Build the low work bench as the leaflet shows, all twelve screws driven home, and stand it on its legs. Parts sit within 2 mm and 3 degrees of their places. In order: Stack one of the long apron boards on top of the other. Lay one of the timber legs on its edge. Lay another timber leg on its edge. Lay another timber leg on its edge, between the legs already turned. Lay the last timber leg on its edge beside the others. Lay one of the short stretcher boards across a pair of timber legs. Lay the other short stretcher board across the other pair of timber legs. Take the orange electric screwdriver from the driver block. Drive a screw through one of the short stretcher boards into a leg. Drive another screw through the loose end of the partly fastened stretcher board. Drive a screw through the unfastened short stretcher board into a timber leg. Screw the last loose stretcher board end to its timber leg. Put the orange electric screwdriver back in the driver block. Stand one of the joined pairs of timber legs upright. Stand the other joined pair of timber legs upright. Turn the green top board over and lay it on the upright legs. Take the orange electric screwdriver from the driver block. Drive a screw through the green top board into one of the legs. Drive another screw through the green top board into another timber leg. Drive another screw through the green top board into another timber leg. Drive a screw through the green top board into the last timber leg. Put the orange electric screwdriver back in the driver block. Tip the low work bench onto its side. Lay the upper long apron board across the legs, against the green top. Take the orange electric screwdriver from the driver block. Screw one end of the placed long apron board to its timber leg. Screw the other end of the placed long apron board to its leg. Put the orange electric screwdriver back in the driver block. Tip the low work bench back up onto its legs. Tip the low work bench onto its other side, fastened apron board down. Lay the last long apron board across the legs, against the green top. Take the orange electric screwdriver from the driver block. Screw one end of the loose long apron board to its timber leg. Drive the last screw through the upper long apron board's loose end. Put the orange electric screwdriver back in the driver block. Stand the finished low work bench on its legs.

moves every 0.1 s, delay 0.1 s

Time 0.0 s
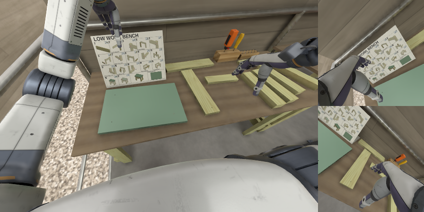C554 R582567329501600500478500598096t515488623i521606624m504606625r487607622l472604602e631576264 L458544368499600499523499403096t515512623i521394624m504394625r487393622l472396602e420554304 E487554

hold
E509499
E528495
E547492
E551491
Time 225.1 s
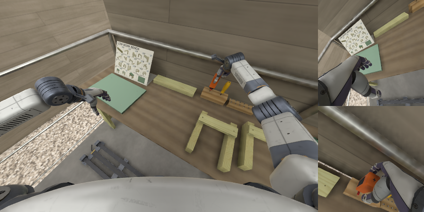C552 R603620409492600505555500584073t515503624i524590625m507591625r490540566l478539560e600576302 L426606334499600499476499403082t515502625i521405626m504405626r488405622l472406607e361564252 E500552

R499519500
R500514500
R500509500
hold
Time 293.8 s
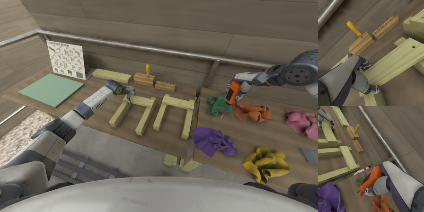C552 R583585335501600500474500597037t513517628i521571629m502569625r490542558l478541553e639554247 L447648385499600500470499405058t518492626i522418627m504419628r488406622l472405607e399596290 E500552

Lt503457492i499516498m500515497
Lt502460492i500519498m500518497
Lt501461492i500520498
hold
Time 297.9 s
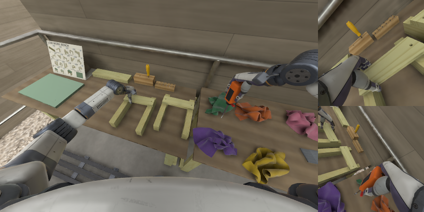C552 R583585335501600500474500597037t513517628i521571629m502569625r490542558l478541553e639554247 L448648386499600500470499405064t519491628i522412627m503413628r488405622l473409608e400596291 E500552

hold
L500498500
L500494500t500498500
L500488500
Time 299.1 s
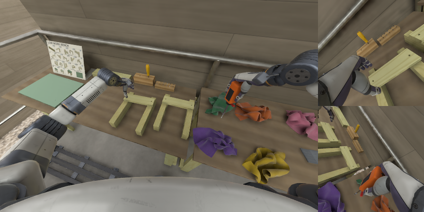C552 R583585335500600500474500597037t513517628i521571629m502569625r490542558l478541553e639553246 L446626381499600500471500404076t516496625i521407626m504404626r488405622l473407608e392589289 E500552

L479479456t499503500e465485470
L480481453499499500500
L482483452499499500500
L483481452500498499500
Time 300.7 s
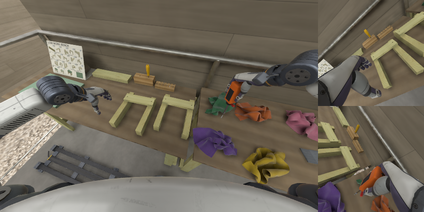C552 R583585335500600500474500597037t513517628i521571629m502569625r490542558l478541553e639553246 L428605335499600500475500403081t515501625i521405625m504405626r488404622l473406607e362566253 E500552

R515478495503500508500
R515470494503500508500
R512464494502500507500
R508464496501500505500
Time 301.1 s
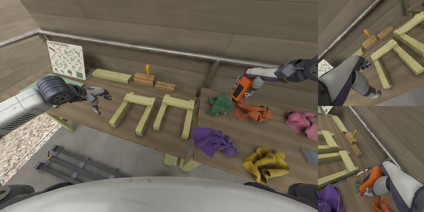C552 R588577333491600504474494596037t513517628i521571629m502569625r490542558l478541553e640545238 L428605335499600500475500403081t515501625i521405625m504405626r488404622l473406607e361566253 E500552

R504469498501500503500
R501477500
R500484500
R500491500
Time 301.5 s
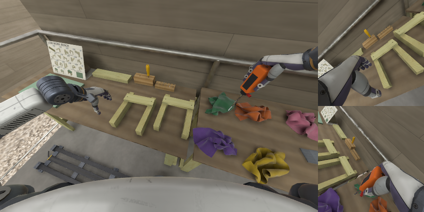C552 R590564332486599505475491596037t513517628i521571629m502569625r490542558l478541553e640544236 L428605335499600500475500403081t515501625i521405625m504405626r488404622l473406607e362566253 E500552

hold
hold
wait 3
R500500500
hold
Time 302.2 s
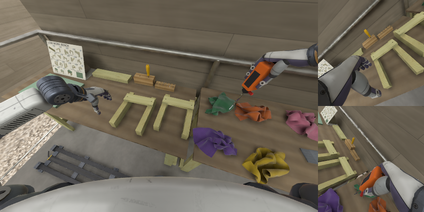C552 R590562332486599505475491596037t513517628i521571629m502569625r490542558l478541553e640545238 L428605335499600500475500403081t515501625i521405625m504405626r488404622l473406607e362566253 E500552

R500500500
hold
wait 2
B501503504
B504513516
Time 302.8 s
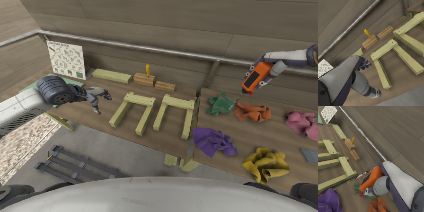C552 R590563332486599505475491596037t513517628i521570629m502569625r490542558l478541553e640545238 L428605335499600500475500403081t515501625i521405625m504405626r488404622l473406607e362566253 E500552

B508526533
B513539549
B518548560
B523553567
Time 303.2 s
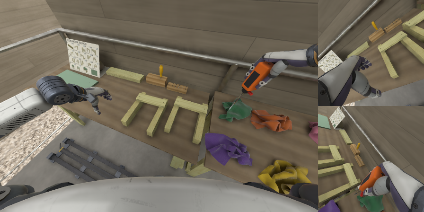C552 R590563332485599505475491596037t513517628i521570629m502569625r490542558l478541553e642545234 L427604335498600500475500403081t515501625i521405625m504405626r488404622l473406607e364566256 E500552

B526552567
B526549565
B524541556
B521530544
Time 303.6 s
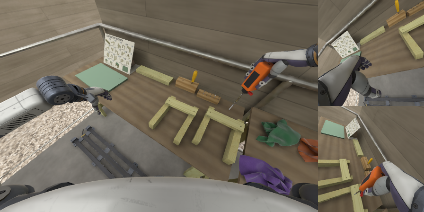C552 R590563332486599505475492596037t513517628i521570629m502569625r490542558l478541553e643545233 L428605334499600500475500403081t515501625i521405625m504405626r488404622l473406607e365566254 E500552

B514518527
B505507511
hold
hold
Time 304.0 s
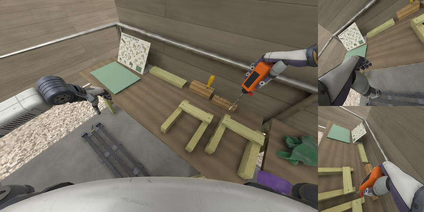C552 R590563332486599505475492596037t513517628i521570629m502569625r490542558l478541553e641545237 L428605334499600500475499403081t515501625i521405625m504405626r488404622l473406607e362566252 E500552

hold
hold
hold
hold
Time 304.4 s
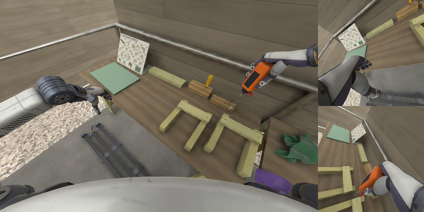C552 R590563332486599505475491596037t513517628i521570629m502569625r490542558l478541553e640545237 L428605335499600500475500403081t515501625i521405625m504405626r488404622l473406607e362566253 E500552

hold
hold
hold
hold
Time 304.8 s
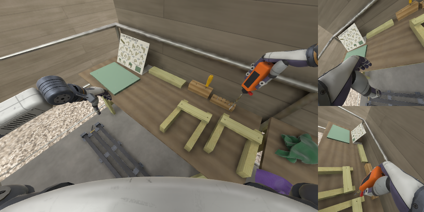C552 R590563332486599505475491596037t513517628i521570629m502569625r490542558l478541553e640545238 L428605335499600500475500403081t515501625i521405625m504405626r488404622l473406607e361566253 E500552

R494501504
R489504507500501500500
R480508514500502500500
R473510521500503500500
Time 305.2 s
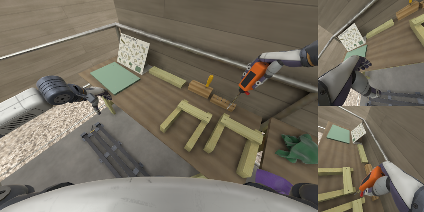C552 R587564334486599505475492597037t513517628i521570629m502569625r490542558l478541553e640547241 L428605335499600500475500403081t515501625i521405625m504405626r488404622l473406607e362566253 E500552

R465514526
R462516528500503499500
R461517529500503499500
R460517530500503500500
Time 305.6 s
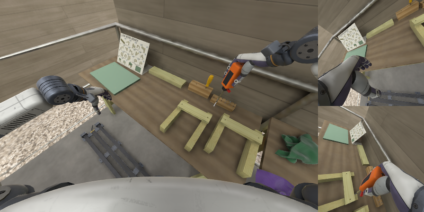C552 R574570345486599505479492597037t513517628i521570629m502569625r490542558l478541553e636560259 L428605335499600500475500403081t515501625i521405625m504405626r488404622l473406607e362566253 E500552

R459518530500503500500
R456518530500503500500
R456518528500503500500
R457518526501503500500
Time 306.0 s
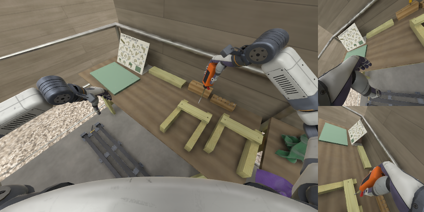C552 R557578357486599505483492598037t513517628i521570629m502569625r490542558l478541553e625570279 L428605335498600500475500403081t515501625i521405625m504405626r488404622l473406607e362566253 E500552

R461519526
R466518525501502500500
R475518520500502500500
R483517513
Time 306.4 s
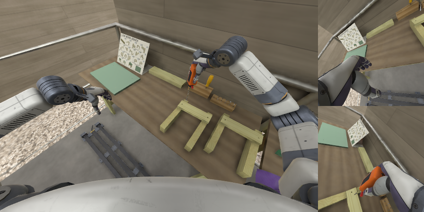C552 R541586368487599506486492599037t513517628i521570629m502569625r490542558l478541553e612575292 L428605335499600500475500403081t515501625i521405625m504405626r488404622l473406607e362566253 E500552

R491514506e495504503
R497509501
hold
hold
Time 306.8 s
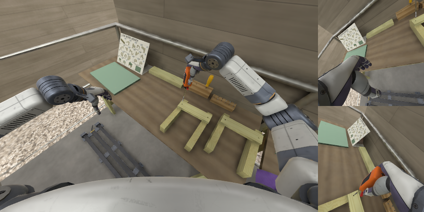C552 R538591370487599506487492599037t513517628i521570629m502569625r490542558l478541553e608577294 L428605335499600500475500403081t515501625i521405625m504405626r488404622l473406607e362566253 E500552

R500499500
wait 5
R500498499
hold
hold
hold
R501497501501500500500
R502496502
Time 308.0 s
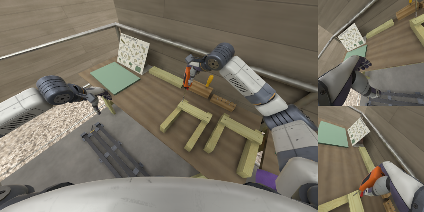C552 R538591370487599506487492599037t513517628i521570629m502569625r490542558l478541553e609578294 L428605335499600500475500403081t515501625i521405625m504405626r488404622l473406607e362566253 E500552

R502498502501500499500
R501501501
hold
hold
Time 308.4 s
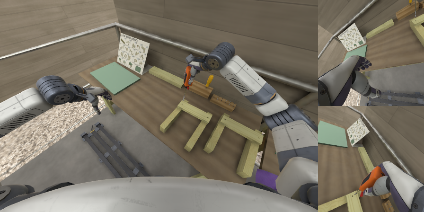C552 R539591371487599507487491599037t513517628i521570629m502569625r490542558l478541553e609577294 L428605335499600500475500403081t515501625i521405625m504405626r488404622l473406607e362566253 E500552

R500499499
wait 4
R499502499
R499506499
R498510498
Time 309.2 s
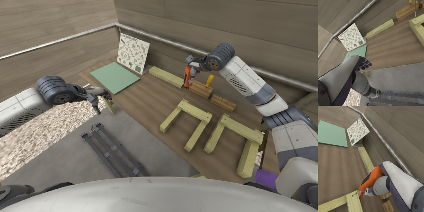C552 R539591371487599507487491599037t513517628i521570629m502569625r490542558l478541553e609578294 L428605335499600500475500403081t515501625i521405625m504405626r488404622l473406607e362566253 E500552

R499511498
R499511499
R500510500
R500508500
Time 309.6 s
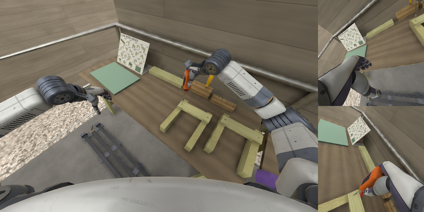C552 R538596370488599507487491599037t513517628i521570629m502569625r490542558l478541553e609580293 L428605335499600500475500403081t515501625i521405625m504405626r488404622l473406607e362566253 E500552

R500507499
R499506500
R499504500
hold
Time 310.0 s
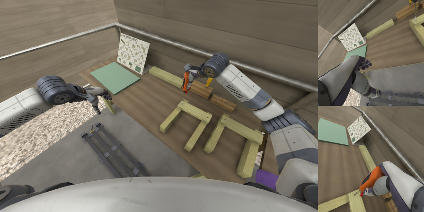C552 R538599370487599508487491599037t513517628i521570629m502569625r490542558l478541553e609581292 L428605335499600500475500403081t515501625i521405625m504405626r488404622l473406607e362566253 E500552

hold
R501504500
hold
hold
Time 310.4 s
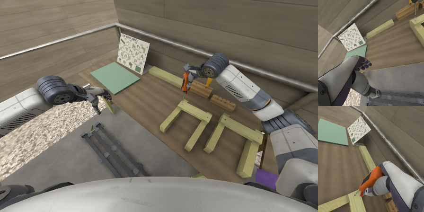C552 R538599371487599508487490599037t513517628i521570629m502569625r490542558l478541553e609582292 L428605335499600500475500403081t515501625i521405625m504405626r488404622l473406607e362566253 E500552

R501500500
R501496500
R501488500
R500481500
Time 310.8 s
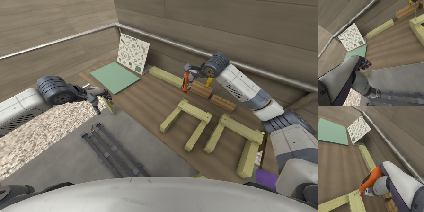C552 R538599370487599508487491599037t513517628i521570629m502569625r490542558l478541553e609581292 L428605335499600500475500403081t515501625i521405625m504405626r488404622l473406607e362566253 E500552

R500480499
R499484499
R500493499
R500501500
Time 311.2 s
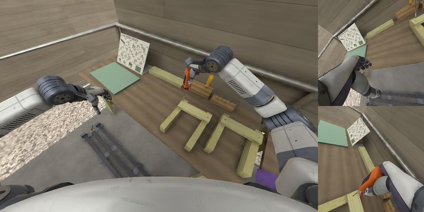C552 R538592370487599508487491599037t513517628i521570629m502569625r490542558l478541553e609579294 L428605335499600500475500403081t515501625i521405625m504405626r488404622l473406607e362566253 E500552

hold
R500501500
hold
hold
hold
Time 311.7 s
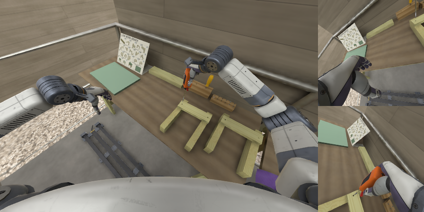C552 R538593370487599507487491599037t513517628i521570629m502569625r490542558l478541553e609579293 L428605335499600500475500403081t515501625i521405625m504405626r488404622l473406607e362566253 E500552

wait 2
R501503500
R501507501
R501511501
R500510501
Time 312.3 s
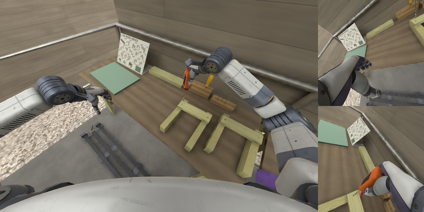C552 R538594370487599507487491599037t513517628i521570629m502569625r490542558l478541553e609580293 L428605335499600500475500403081t515501625i521405625m504405626r488404622l473406607e362566253 E500552

R499509500
R499507500
R499505500
R500504500
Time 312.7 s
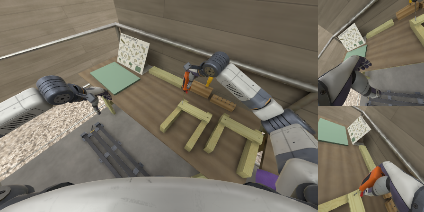C552 R538599371488599507487491599037t513517628i521570629m502569625r490542558l478541553e609582292 L428605335499600500475500403081t515501625i521405625m504405626r488404622l473406607e362566253 E500552

hold
hold
hold
R501501499
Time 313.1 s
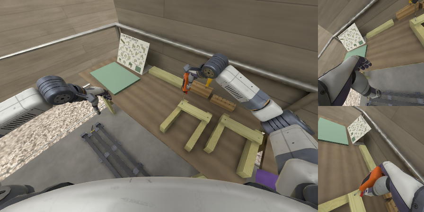C552 R538600371488599507487491599037t513517628i521570629m502569625r490542558l478541553e609582292 L428605335499600500475500403081t515501625i521405625m504405626r488404622l473406607e362566253 E500552

R501504500
R501505500
R501505500
R501504500
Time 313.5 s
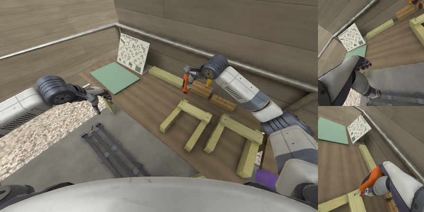C552 R539602371487599507487491599037t513517628i521570629m502569625r490542558l478541553e609583291 L428605335499600500475500403081t515501625i521405625m504405626r488404622l473406607e362566253 E500552

R500503499
R498502499
R497502498
R498503498
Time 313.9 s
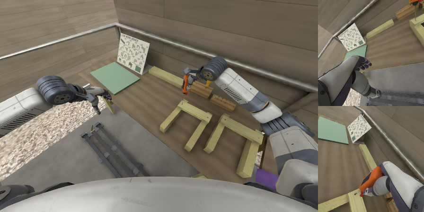C552 R539603371487599508487491599037t513517628i521570629m502569625r490542558l478541553e609583291 L428605335499600500475500403081t515501625i521405625m504405626r488404622l473406607e362566253 E500552

R499504499
hold
R500504500
hold
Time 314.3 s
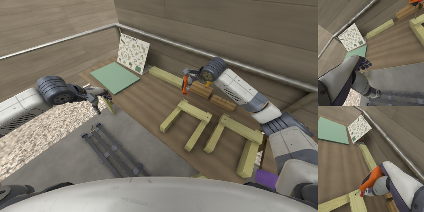C552 R538603371487599508487490599037t513517628i521570629m502569625r490542558l478541553e609584291 L428605335499600500475500403081t515501625i521405625m504405626r488404622l473406607e362566253 E500552

hold
R500501500
R501498500
R502497501
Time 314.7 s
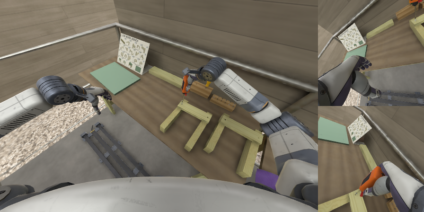C552 R538603371487599508487491599037t513517628i521570629m502569625r490542558l478541553e609584291 L428605335499600500475500403081t515501625i521405625m504405626r488404622l473406607e362566253 E500552

R502497503
R502498502
R501500501
R500502499
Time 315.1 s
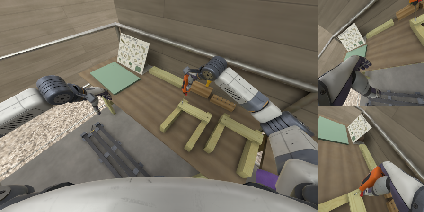C552 R539603371488599507487491599037t513517628i521570629m502569625r490542558l478541553e609583291 L428605335499600500475500403081t515501625i521405625m504405626r488404622l473406607e362566253 E500552

R499503499
R498502498e501499499
R498501499e501498500
R499501499e502499499
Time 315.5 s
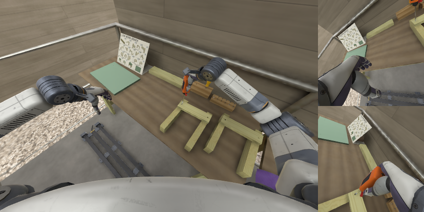C552 R538604371487599507487491599037t513517628i521570629m502569625r490542558l478541553e609584291 L428605335499600500475500403081t515501625i521405625m504405626r488404622l473406607e362566253 E500552

hold
hold
hold
R500503500
